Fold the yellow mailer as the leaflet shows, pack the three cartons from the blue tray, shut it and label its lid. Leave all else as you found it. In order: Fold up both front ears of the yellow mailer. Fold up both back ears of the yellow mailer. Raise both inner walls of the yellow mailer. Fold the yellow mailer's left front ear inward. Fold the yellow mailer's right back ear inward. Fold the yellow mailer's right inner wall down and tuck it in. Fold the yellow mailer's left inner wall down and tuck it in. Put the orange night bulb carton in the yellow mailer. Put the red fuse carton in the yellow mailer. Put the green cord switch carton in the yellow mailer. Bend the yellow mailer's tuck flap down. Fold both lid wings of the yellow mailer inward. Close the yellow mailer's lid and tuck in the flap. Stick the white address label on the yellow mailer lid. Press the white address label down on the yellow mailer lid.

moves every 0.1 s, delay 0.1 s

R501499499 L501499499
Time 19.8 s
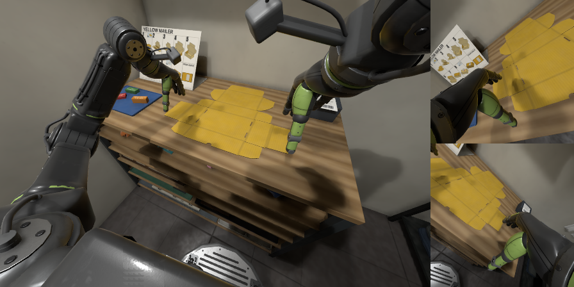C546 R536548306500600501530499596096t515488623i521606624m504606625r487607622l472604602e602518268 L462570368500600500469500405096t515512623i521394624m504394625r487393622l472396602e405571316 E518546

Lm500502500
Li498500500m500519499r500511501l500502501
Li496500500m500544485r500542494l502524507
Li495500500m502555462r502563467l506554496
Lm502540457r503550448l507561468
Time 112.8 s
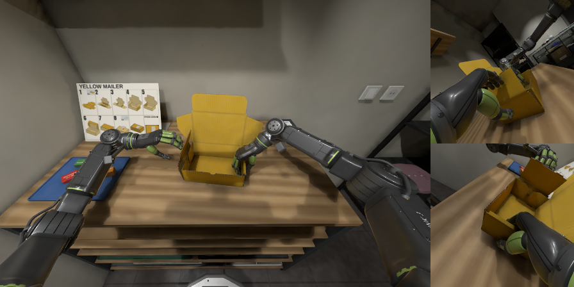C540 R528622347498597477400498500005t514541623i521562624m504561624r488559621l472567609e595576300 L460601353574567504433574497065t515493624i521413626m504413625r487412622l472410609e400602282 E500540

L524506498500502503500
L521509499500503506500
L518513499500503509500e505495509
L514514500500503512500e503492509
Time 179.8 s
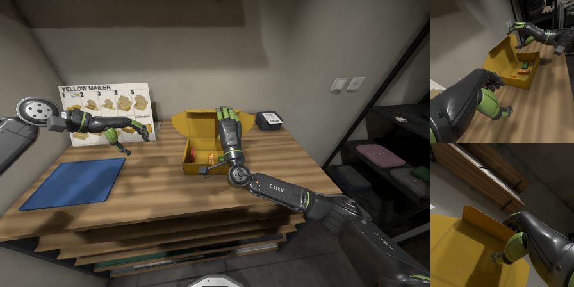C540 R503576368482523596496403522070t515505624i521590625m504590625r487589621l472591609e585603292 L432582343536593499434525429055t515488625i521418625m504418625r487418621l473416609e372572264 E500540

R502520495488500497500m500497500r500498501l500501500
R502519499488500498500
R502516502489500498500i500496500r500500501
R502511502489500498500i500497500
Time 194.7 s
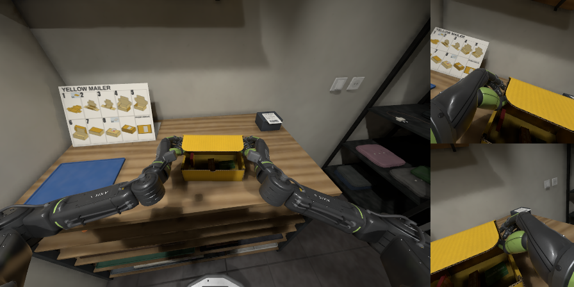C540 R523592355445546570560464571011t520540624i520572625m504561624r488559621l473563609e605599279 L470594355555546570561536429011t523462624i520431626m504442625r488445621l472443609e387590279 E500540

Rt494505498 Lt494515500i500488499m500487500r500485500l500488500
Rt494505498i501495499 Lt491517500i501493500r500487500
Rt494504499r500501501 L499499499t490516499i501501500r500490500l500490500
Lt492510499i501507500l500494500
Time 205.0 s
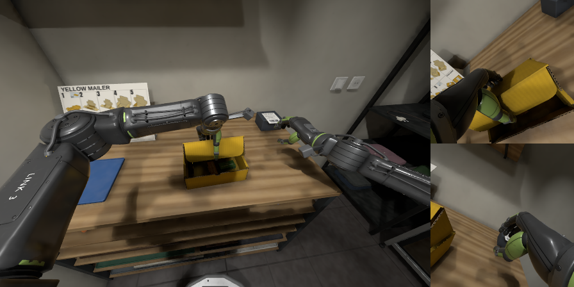C540 R560583363469573561491434575036t515521624i521572626m504572625r488573622l473574609e628566259 L497595353501600496519496402089t515504624i521401625m504401625r487405621l473406608e426549310 E500540

L501512492513500502500e503502501
L501511492511500502500e502504501
L500510493510500502500
L500510494509500502500r500503501
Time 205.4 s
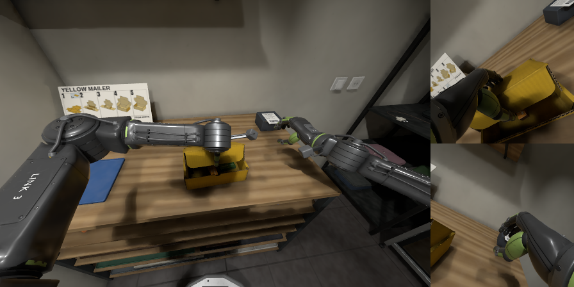C540 R560583363469573561491434575036t515521624i521572626m504572625r488573622l473574609e628566259 L498600350497598518519518403085t515502625i521402625m504402625r487406621l473410609e427550311 E500540

L500510495508500502500
L500509496507500501500
L500508496506500501500
L500507497505500501500
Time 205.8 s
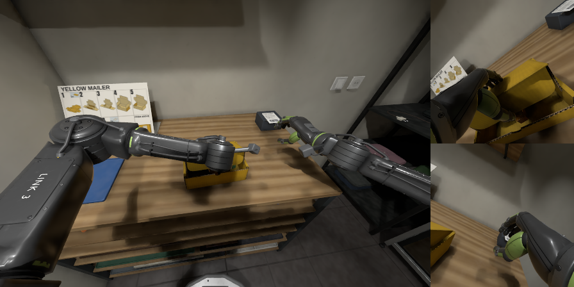C540 R560583363469573561491434575036t515521624i521572626m504572625r488573622l473574609e628566259 L498603350494595529518530406085t515502625i521403625m504402625r487406622l473410609e428552311 E500540

L500505497503500501500
Lr500501500
hold
Li499504501
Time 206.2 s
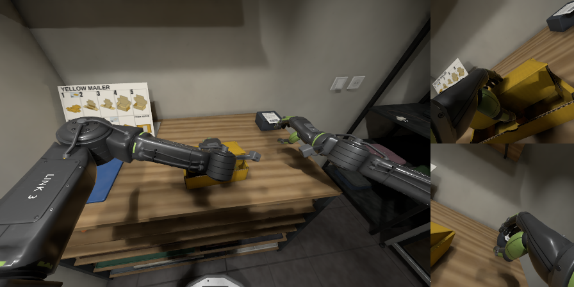C540 R560583363469573561491434575036t515521624i521572626m504572625r488573622l473574609e628566259 L498604349493593535518535408084t515502625i521403625m504402625r487406622l473410609e430553312 E500540

hold
L499497498492500498500
L499491498484500497500
L499491497483500497500
L500495497487500497500i500505501
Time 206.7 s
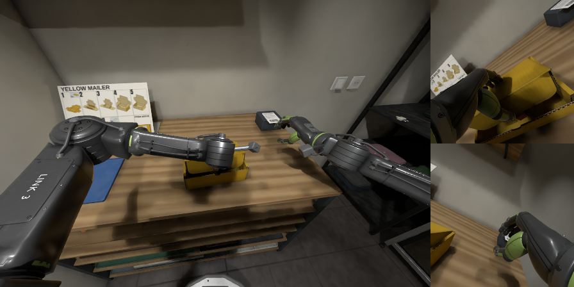C540 R560583363469573561491434575036t515521624i521572626m504572625r488573622l473574609e628566259 L498602348496598518519519404085t515502625i521402626m503401625r487406622l473410609e427552311 E500540

L500499496491500498500i500506501m500505500e499498500
L500502495494500498500e500499500
R499499499 L502498485496500499500e500498500
L504491472496501499500t500494501i500505501m501504501e504496500
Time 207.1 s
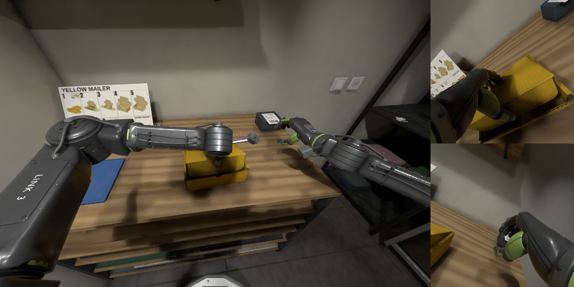C540 R560584363469573561491434575036t515521624i521572626m504572625r488573622l473574609e628567259 L499601345498600509519509402085t516502625i521402626m503401625r487407622l473409609e427551311 E500540

L504488470t500492501i500505501e505493500
L503493475500500500500t500493501i500504500m500503500l499495498
L502504483t500495500i500504500
L502512490t500495500i500504500m500503500
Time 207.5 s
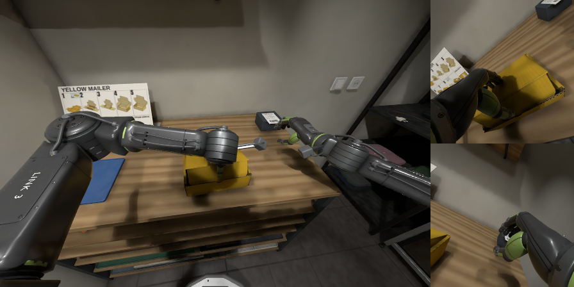C540 R560584363469573561491434575036t515521624i521572626m504572625r488573622l473574609e628567259 L501599335499600509519509402073t516494626i520406626m504405625r487407622l473408608e429550311 E500540

L501517493t500494499i500505500m500504500
L500517496500500500500t500494499i500507500m500505500
L499514497t499510498i501498499m500502500r500498500
L499511497t499512499i501495499
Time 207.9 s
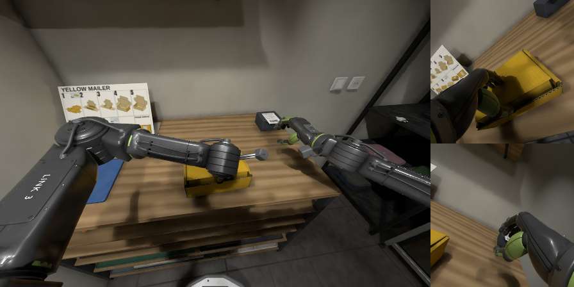C540 R560584363469573561491434575036t515521624i521572626m504572625r488573622l473574609e628567259 L501605333498600509519510402064t516488625i520410626m504406625r487407622l473407608e430553312 E500540

L499509498r500499500
L499508499i500498500
Lm501502501
Li500501500
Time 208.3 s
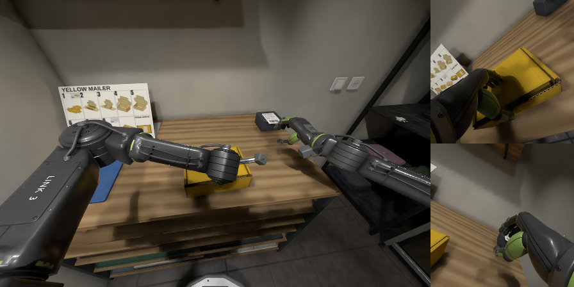C540 R560583363469573561491434575036t515521624i521572626m504572625r488573622l473574609e628567259 L501607333498599511519511402080t515500624i521405625m504405624r487406622l473407608e430555312 E500540

L499494499
L498480500498501500500i500501500m501503502
L491475504499508500500e482484495
L481481507499517500500m500499500e462488490
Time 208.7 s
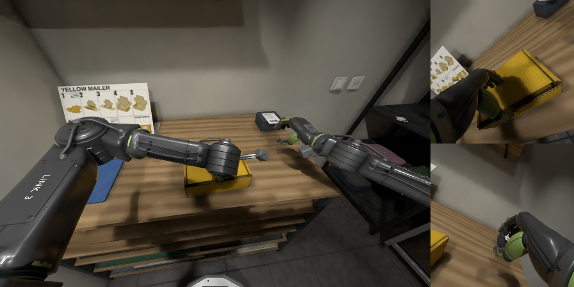C540 R560584363469573561491434575036t515521624i521572626m504572625r488573622l473574609e628566259 L501602333498600509517510402078t515500624i521406625m505407626r487406622l473407608e429553311 E500540

L475485510499522499500e453494485
L473486512500523499500m499499499e452497481
L474487512500522500500e455498479
L474486512500522500500
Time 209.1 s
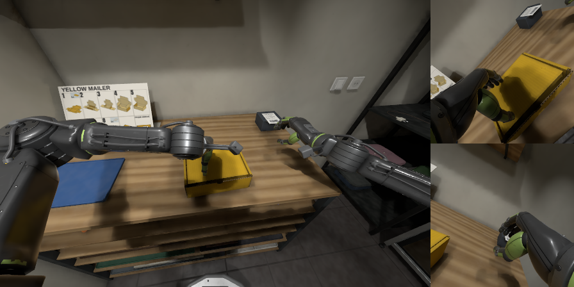C540 R560583363469573561491434575036t515521624i521572626m504572625r488573622l473574609e629566259 L489595339501600508480508402079t515500624i521406625m504406625r487406622l473407608e406549303 E500540

L475486512500523500500
L474487512500523500500
L475488511500523500500
L476489510500522500500
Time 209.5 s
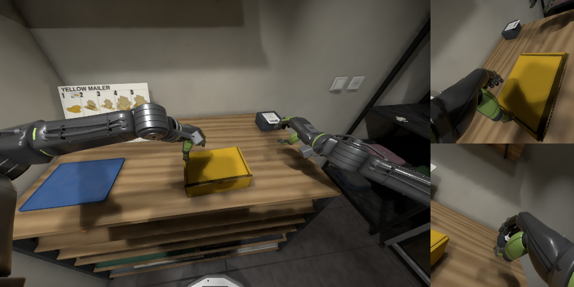C540 R560583363469573561491434575036t515521624i521572626m504572625r488573622l473574609e629566259 L479590344504600507448508415079t515500624i521406625m504406625r487406622l473407608e391550293 E500540

L478489510500522500500
L480490509500523500500
L484490507500523500500
L487492506500522500500
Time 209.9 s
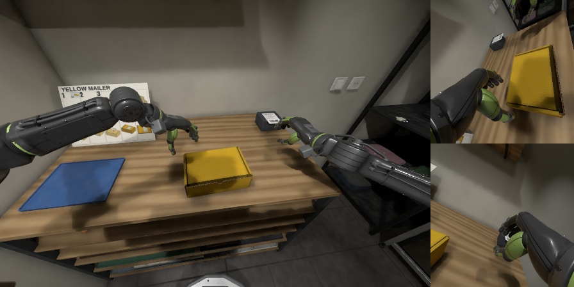C540 R560583363469573561491434575036t515521624i521572626m504572625r488573622l473574609e629566259 L471586348506600505425508434079t515500624i521406625m504406625r487406622l473407608e387551288 E500540

L492495503501515499500
hold
L499499499500501500500
hold
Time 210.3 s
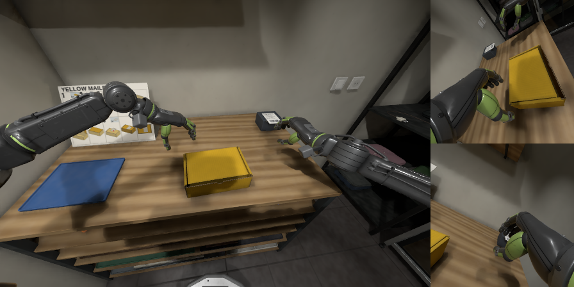C540 R560583363469573561491434575036t515521624i521572626m504572625r488573622l473574609e629566259 L468584350508600505415510449079t515500624i521406625m504406625r487406622l473407608e387553288 E500540

hold
B498494501
B495481504
B491466508
B489456510
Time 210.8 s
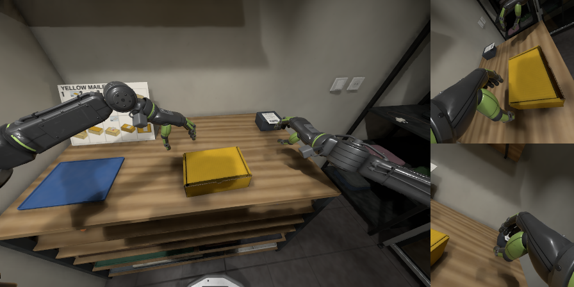C540 R561583363470574561491434575036t515521624i521572626m504572625r488573622l473574609e631566258 L469585350509600504415510449079t515500624i521406625m504406625r487406622l473407608e389553288 E500540

B487452510
B488455510
L496500500500500500500 B491464508
B494478505
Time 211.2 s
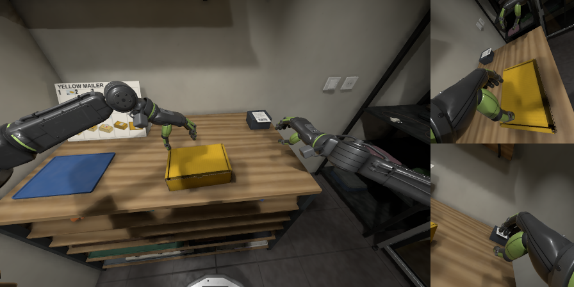C540 R560583363469573561491434575036t515521624i521572626m504572625r488573622l473574609e628567260 L468584350507600505415509449079t515500624i521406625m504406625r487406622l473407608e386553288 E500540

hold
hold
hold
hold
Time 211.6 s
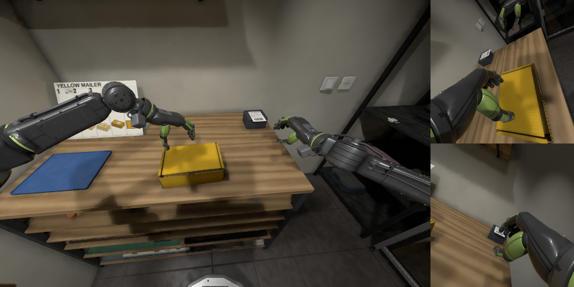C540 R559583363469573561491434575036t515521624i521572626m504572625r488573622l473574609e628567260 L467584350508600505415509449079t515500624i521406625m504406625r487406622l473407608e386553288 E500540

hold
hold
hold
hold
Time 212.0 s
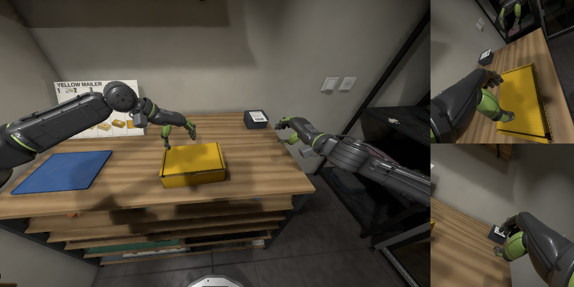C540 R560583363469573561491434575036t515521624i521572626m504572625r488573622l473574609e628566259 L468584350508600505415509449079t515500624i521406625m504406625r487406622l473407608e386553288 E500540

hold
Rt500499500i501503500m500501500
Rt500490502i501512502m500507502r500492496l500497500
Rt500478501i502522501m501519502r501474481l503482494
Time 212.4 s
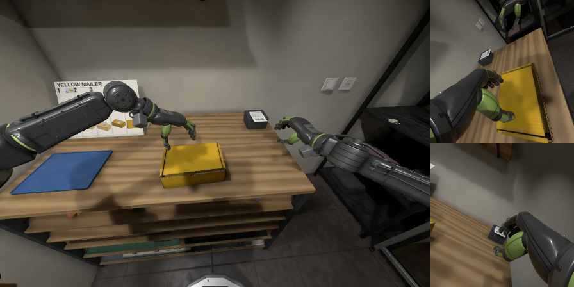C540 R560583363470573561491434575036t515521624i521573626m504572625r488573622l473574609e629566259 L469584350508600505415509449079t515500624i521406625m504406625r487406622l473407608e387553288 E500540

Rt500472499i502524499m502528500r502468460l506469478
Rt500477497i502520497m502526498r503479454l505469457
Ri501512497r501494467l504486461
Rr500500488l500497476
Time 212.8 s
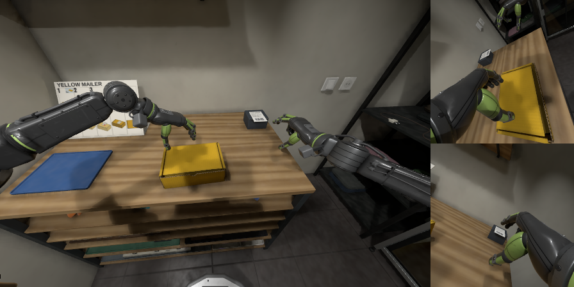C540 R560583363469573561491434575096t515491624i523603625m506603626r490539575l480539575e629566259 L468584350508600505415509449079t515500624i521406625m504406625r487406622l473407608e387553288 E500540

Rr500500498l500500494
Rr500500498l500500498
Rt500504501i500497501m500497500r500501497l500500498 L499499499t500497500i500504500m500503500r500502500l500503501
R501504512503501500500t500517501i500484501m500487500 L484499500500501500500t500487500i500513500m500512500r500511500l500513502
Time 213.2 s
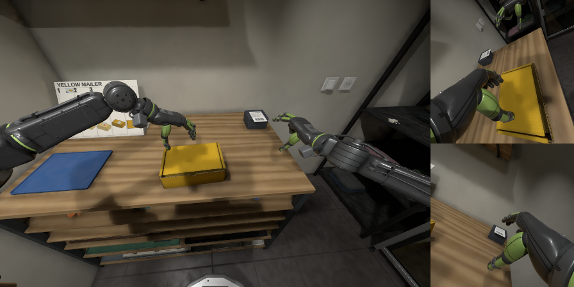C540 R560583363469573561491434575096t515488623i524606624m506606625r490540568l479539562e629566259 L468584350508600505415509449079t515500624i521407625m504406625r487406622l473407608e387553288 E500540

R503511530508502499500i500484501 L463500501500502500500i500514500m500512500r500511500l500513501
R502516541510502499500t500513500i500488500m500488500 L450501501500502500500t500488500i500513500m500512500r500511500l500510500
R502518545511502500500t500513500i500488500m500488500 L448501501500502500500t500489500i500512500m500512500r500512500l499509499
R503518546511503500500t500515500i500487500m500488500 L464500501500502500500t500490500i500511500m500512500r500512500l499504500
